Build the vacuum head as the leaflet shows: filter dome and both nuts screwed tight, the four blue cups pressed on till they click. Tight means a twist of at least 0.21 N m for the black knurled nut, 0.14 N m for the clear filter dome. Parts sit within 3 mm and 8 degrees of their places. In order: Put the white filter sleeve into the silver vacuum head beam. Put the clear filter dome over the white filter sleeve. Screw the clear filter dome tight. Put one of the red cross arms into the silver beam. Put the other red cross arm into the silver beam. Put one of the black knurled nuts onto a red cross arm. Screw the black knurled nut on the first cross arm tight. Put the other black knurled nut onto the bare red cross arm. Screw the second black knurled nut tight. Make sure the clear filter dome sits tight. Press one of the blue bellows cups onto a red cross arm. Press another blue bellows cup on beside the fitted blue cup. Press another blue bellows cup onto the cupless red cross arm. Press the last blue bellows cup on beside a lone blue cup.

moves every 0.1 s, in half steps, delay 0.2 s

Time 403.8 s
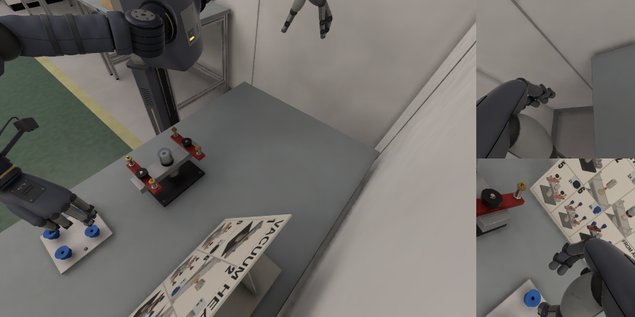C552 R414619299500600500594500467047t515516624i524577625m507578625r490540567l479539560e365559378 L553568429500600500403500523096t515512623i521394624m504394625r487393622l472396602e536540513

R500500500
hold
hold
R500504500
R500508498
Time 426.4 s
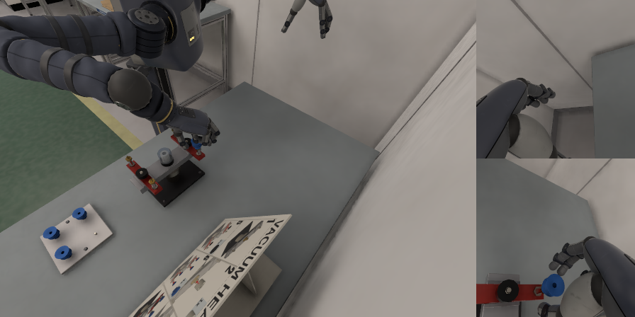C552 R477609348500600500594500535047t515516624i524577625m506577625r490541561l478540555e381552361 L553569429500600500403500523096t515512623i521394624m504394625r487393622l472396602e536540513

hold
Rl500500501
Rr500500501l500500501
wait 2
R500488500
R498474500
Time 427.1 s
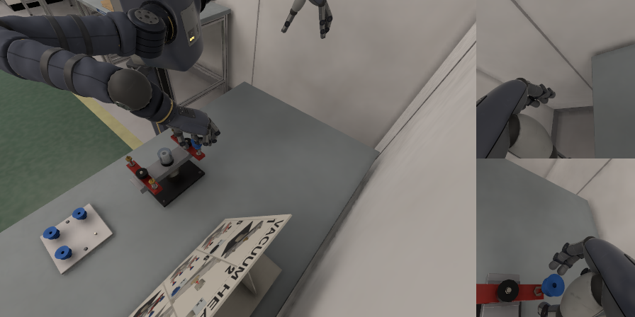C552 R477609348500600500594500535047t515516624i524578625m506578625r490540566l479539559e381552361 L553569429500600500403500523096t515512623i521394624m504394625r487393622l472396602e536540513

R498460502
R498452502
R490454493500504500500
R477464480500508500500
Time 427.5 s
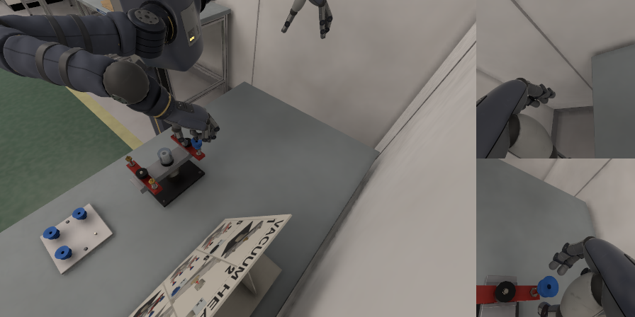C552 R477603349500600500594500535047t515516624i524578625m506578625r490540566l479539560e380552362 L553569429500600500403500523096t515512623i521394624m504394625r487393622l472396602e536540513

R458480469500514500500
R445496460500516500500
R439504455500518502500
R440506451500518502500
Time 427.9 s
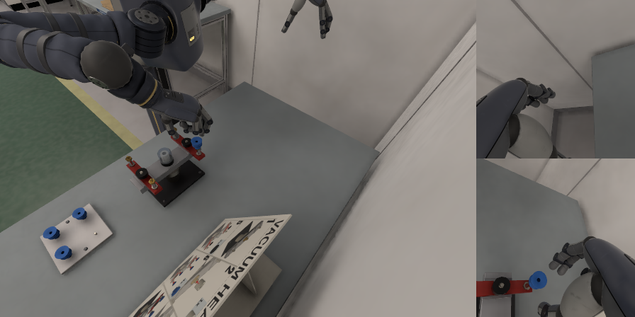C552 R470596343501600500596500527047t515516624i524578625m506578625r490540566l479539560e375551367 L553569429500600500403500523096t515512623i521394624m504394625r487393622l472396602e536540513

R440506451500518500500
R439506455500518500500
R437504457500518500500
R437502457500518500500
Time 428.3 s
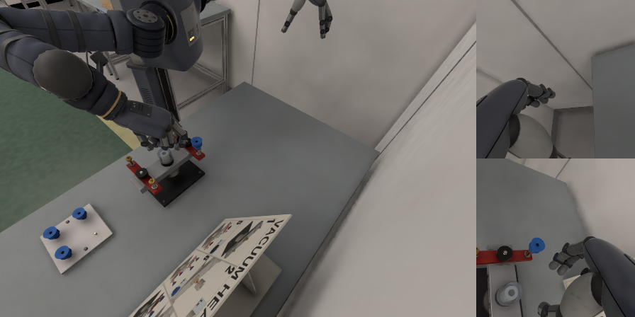C552 R457598333500600500599500514047t515516624i524578625m506578625r490540566l479539560e369552374 L553569429500600500403500523096t515512623i521394624m504394625r487393622l472396602e536540513

R439502457500518502500
R441502455500518502500
R441502455500518500500
R441502457498518500500e491496517
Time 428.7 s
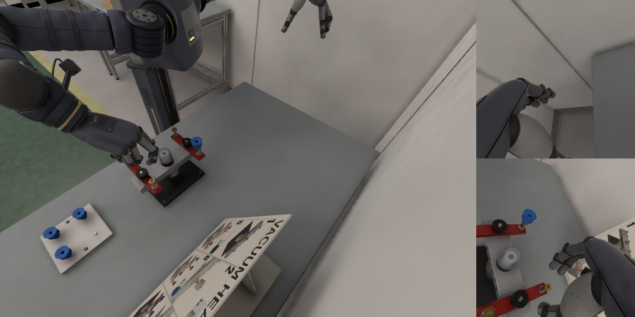C552 R443598323500600500600500500047t515516624i524578625m506578625r490540566l479539560e366553379 L553568429500600500403500523096t515512623i521394624m504394625r487393622l472396602e536540513

R439504459498518502500
R439508463500518502500
R440522473500514500500
R441538485500512500500
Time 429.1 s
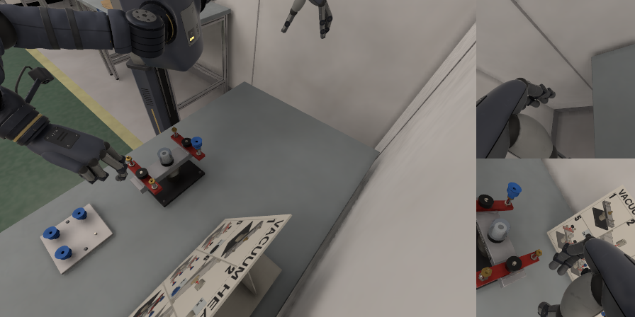C552 R430599314500600500599500486047t515516624i524578625m506578625r490540566l479539560e364553382 L553568429500600500403500523096t515512623i521394624m504394625r487393622l472396602e536540513

R442546492500512500500
R446546492500510502500
R456538495498508502500
R468528498e487558513
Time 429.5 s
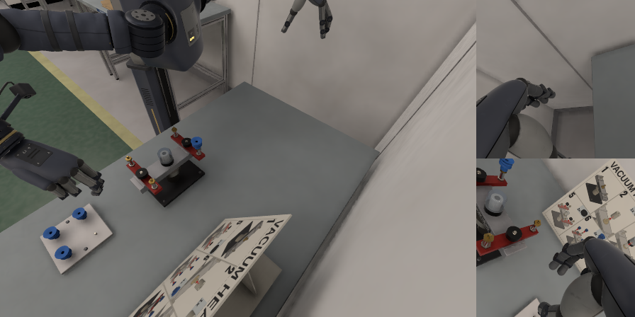C552 R417608311501600501597500476047t515516624i524578625m506578625r490540566l479539560e361558386 L553568429500600500403500523096t515512623i521394624m504394625r487393622l472396602e536540513

R472524500500504500500e492618505 Le500500500
R470524498500506500500e506650496
R462528495500508502500e524656496
R456532495500508502500e543644489
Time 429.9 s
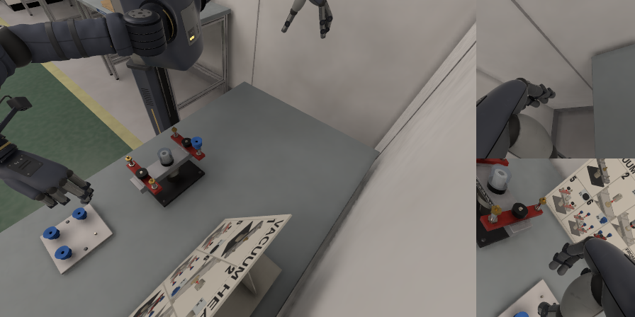C552 R409614310501600500596499473047t515516624i524578625m506578625r490540566l479539560e360581387 L553569429500600500403500523096t515512623i521394624m504394625r487393622l472396602e536540513

R460540497502508500500e553626486
R474552500e565614483
R488558501500502502500e576604482
R498554500e578586482
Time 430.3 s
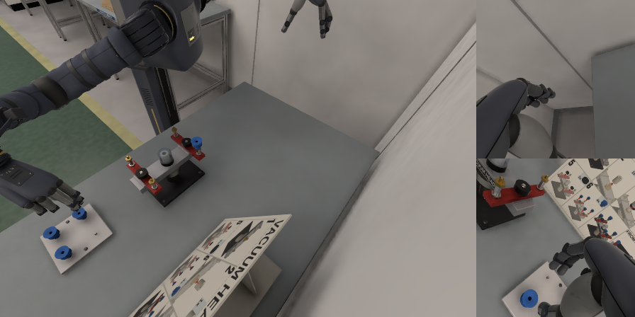C552 R401623310501600500594499467047t515516624i524578625m506578625r490540566l479539560e371610385 L553569429500600500403500523096t515512623i521394624m504394625r487393622l472396602e536540513

R500546500e567564483
R500532500e551542486
R498520502e533524490
hold
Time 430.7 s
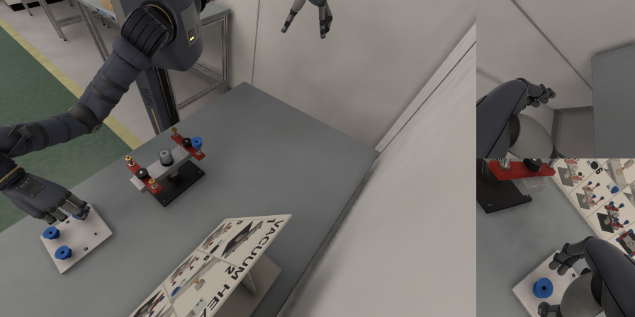C552 R400634309501600500594499466047t515516624i524578625m506578625r490540566l479539560e386625381 L553569429500600500403500523096t515512623i521394624m504394625r487393622l472396602e536540513

R500502500
hold
hold
R500502500
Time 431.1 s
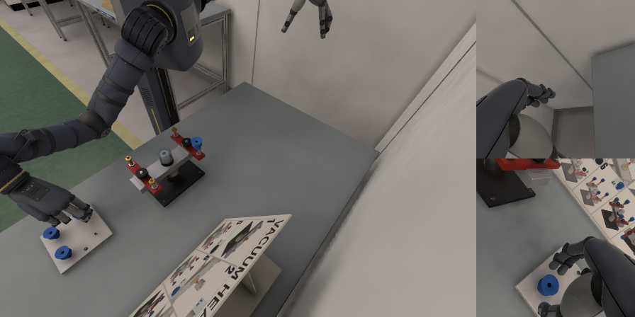C552 R400636310500600500594500467047t515516624i524578625m506578625r490540566l479539560e388626381 L553568429500600500403500523096t515512623i521394624m504394625r487393622l472396602e536540513

R502506500e510506497
R502508500e516510495
R504508498e514508495
R502508498e512508497
R500508500e510506497
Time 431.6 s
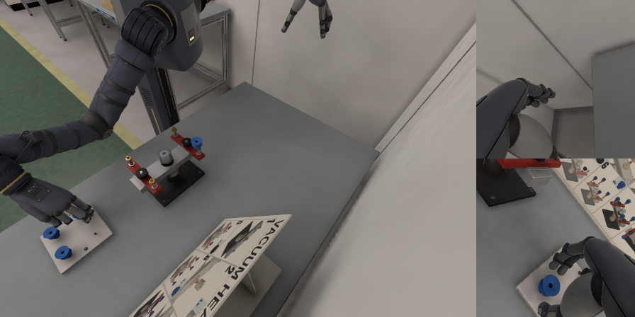C552 R400637309500600500594500466047t515516624i524578625m506578625r490540566l479539560e390628380 L553568429500600500403500523096t515512623i521394624m504394625r487393622l472396602e536540513

R500506500e508506499
R500504500e506504498
R500504500e506504498
Re508504499
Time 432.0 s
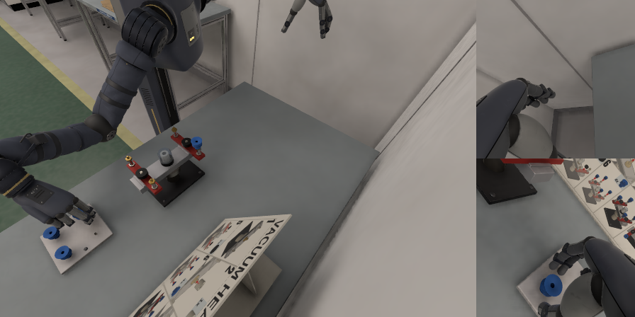C552 R400639309500600500594500467047t515516624i524578625m506578625r490540566l479539560e392629380 L553569429500600500403500523096t515512623i521394624m504394625r487393622l472396602e536540513

R502502502
hold
hold
hold
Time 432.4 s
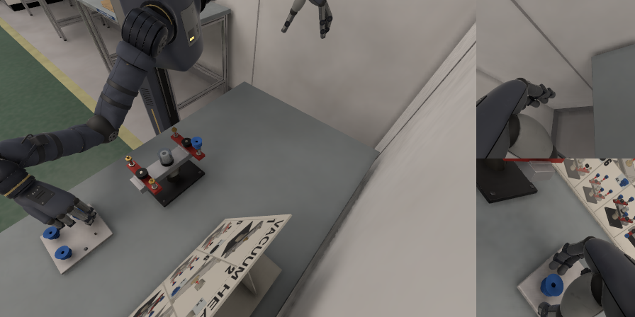C552 R401640309500600500594500467047t515516624i524578625m506578625r490540566l479539560e393630379 L553568429500600500403500523096t515512623i521394624m504394625r487393622l472396602e536540513

Rt500505500i500495500m500495500
hold
Ri500495500m500495500
Rt500504500i500495500m500495500
Rt500504500i500495500m500495500
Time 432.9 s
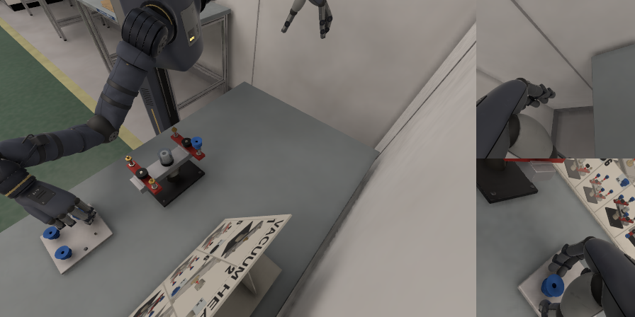C552 R401640309500600500594500467038t515520624i524573625m506573625r490540566l479539560e393630379 L553569429500600500403500523096t515512623i521394624m504394625r487393622l472396602e536540513

Ri500495500m500495500
Rt500504500i500495500m500495500
Rt500504500i500495500m500495500
Rt500504500i500495500m500495500
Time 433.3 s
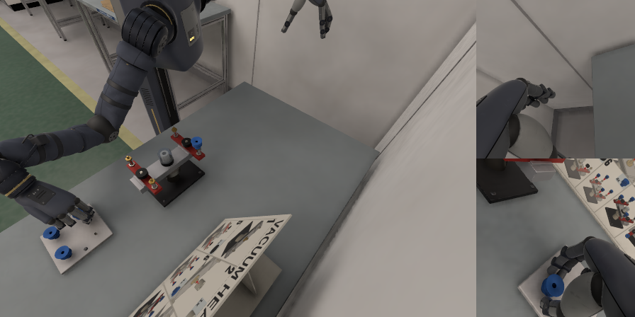C552 R401640309500600500594500467028t515524624i524567625m506567625r490540566l479539560e393630379 L553569429500600500403500523096t515512623i521394624m504394625r487393622l472396602e536540513

Rt500504500i500495500m500495500
Rt500501500i500499500m500499500
Rt501509498i499496499m500497499r500500499l500500499
Rt501517495i499493497m499494497r500500497l501500497
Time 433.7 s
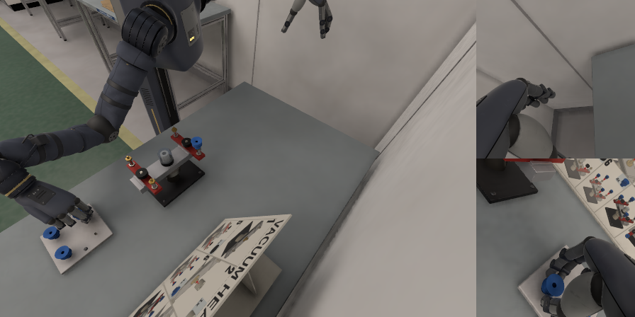C552 R401640309500600500594500467023t515525625i524563626m506563626r490540566l479539560e393630379 L553569429500600500403500523096t515512623i521394624m504394625r487393622l472396602e536540513

Rt502521494i498490497m499491496
Rr500500497
Rt502520494i498489497m500490496r500500497l501500497
hold
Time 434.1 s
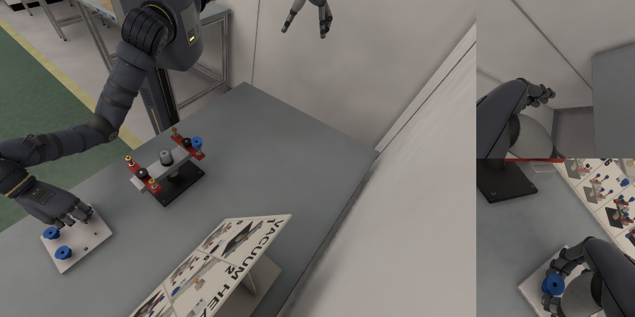C552 R401640309500600500594500467020t515528624i523563626m506562625r490540563l479539557e393630379 L553568429500600500403500523096t515512623i521394624m504394625r487393622l472396602e536540513

Rr500500497
Rr500500497l500500498
hold
Rr499501497l500501498
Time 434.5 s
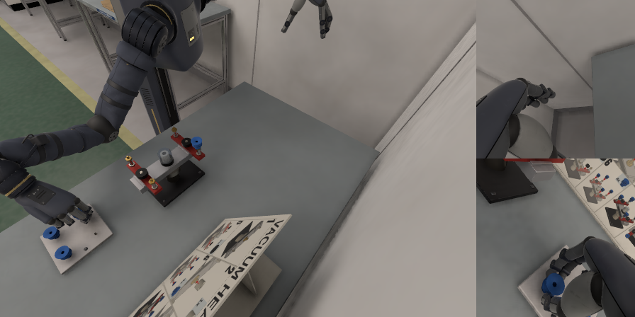C552 R401640309500600500594500467020t515528624i524563626m506562625r491540560l480539554e393630379 L553569429500600500403500523096t515512623i521394624m504394625r487393622l472396602e536540513

R500494500
R500484500500498500500e488490497
R500474500500496500500t501520494m500491497r500501499l500501499e478480496
R500464500500496500500e472474496
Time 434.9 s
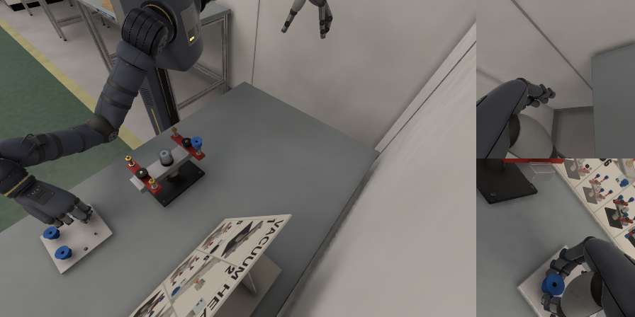C552 R401638309500600500594500467020t515528624i523563626m506562625r490541557l479540552e392629379 L553569429500600500403500523096t515512623i521394624m504394625r487393622l472396602e536540513

R502452500500494500500e464466493
R504442500500492500500r500501499l500501499e456456493
R506440502500492500500e454448494
R508440505500490500500e456444495
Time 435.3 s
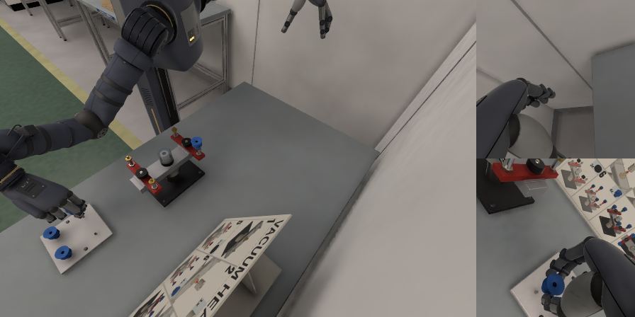C552 R401628309500600500596500472020t515528624i524563626m506562625r490542557l479541551e384621378 L553569429500600500403500523096t515512623i521394624m504394625r487393622l472396602e535540513

R511442509500486498500e460444495
R521446514500480498500e464446495
R529448518500478500500e468444496
R530446522500476500500e470442496
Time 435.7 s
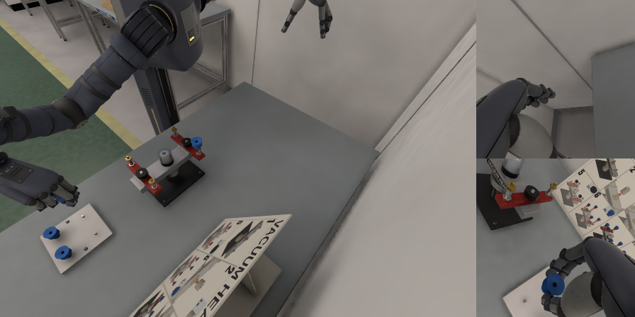C552 R404615311500600500598500482020t515528624i524563626m506562625r490542556l478542551e375609377 L553569429500600500403500523096t515512623i521394624m504394625r487393622l472396602e536540513

R530444522500476500500e474440494
R532444523500476500500e476436494
R532450525502476498500e478436498
R534462529502478498500e484448499
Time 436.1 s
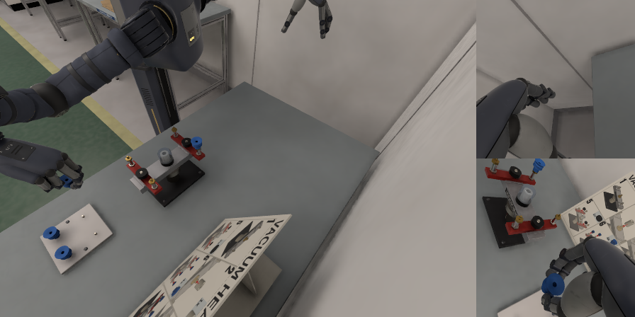C552 R411603316499600499600501501020t515528624i524563626m506562625r490542556l478542551e369595376 L553569429500600500403500523096t515512623i521394624m504394625r487393622l472396602e535540513

R537474535500478500500e494474498
R541488541500478500500e500496498
R543496545500480498500
R545500546500480498500
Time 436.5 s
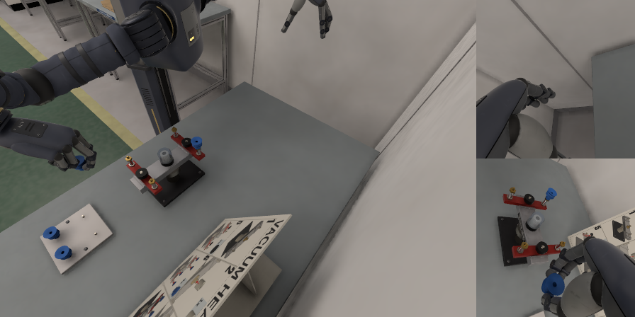C552 R419597323499600500598501518020t515528624i524563626m506562625r490542556l478542551e368589376 L553569429500600500403500523096t515512623i521394624m504394625r487393622l472396602e535540513

R545500546500480500500e494484504
R544500548502478500500e494478502
R542500549502478500500
R544498550500480498500
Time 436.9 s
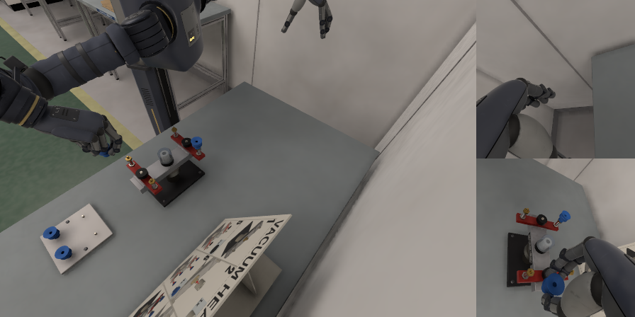C552 R429597333499600500594501533020t515528624i524563626m506562625r490542556l478542551e367587376 L553568429500600500403500523096t515512623i521394624m504394625r487393622l472396602e535540513

R542498549500480498500
R542500551502480500500
R542500551502480500500
R542500549500478498500
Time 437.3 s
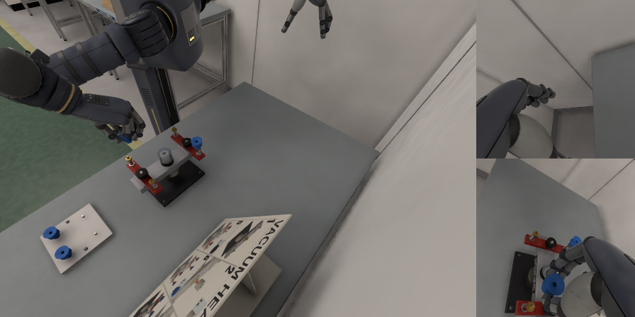C552 R438597343500600500589500546020t515528624i524563626m506562625r490542556l478542551e368587375 L553569429500600500403500523096t515512623i521394624m504394625r487393622l472396602e536540513

R541500547500478498500
R540500549500480500500
R542502551500480500500e520500475
R544504552502480500500e526500470
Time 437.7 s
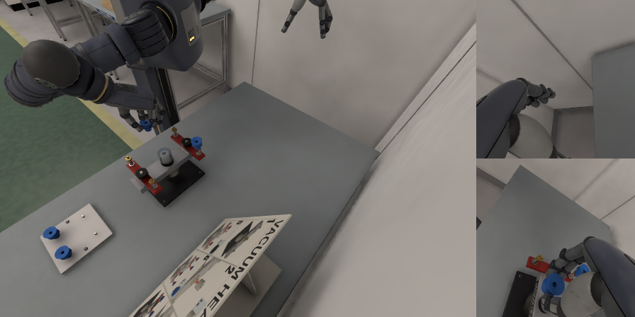C552 R448597355500600500579500561020t515528624i524563626m506562625r490542556l478542551e371586370 L553569429500600500403500523096t515512623i521394624m504394625r487393622l472396602e536540513

R539508543502482498500
R526514532500488498500
R515518519
R507516511
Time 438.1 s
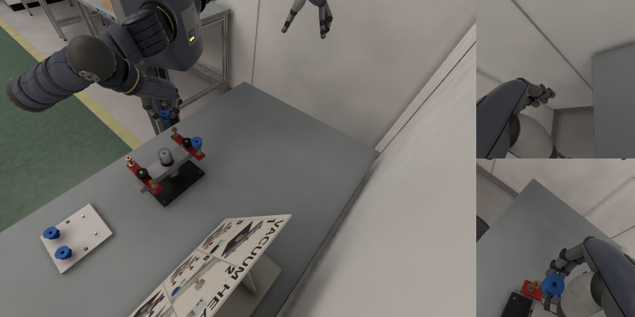C552 R456599365500600500571500571020t515528624i524563626m506562625r490542556l478542551e375586365 L553569429500600500403500523096t515512623i521394624m504394625r487393622l472396602e536540513

R502512504500500500500
hold
hold
hold
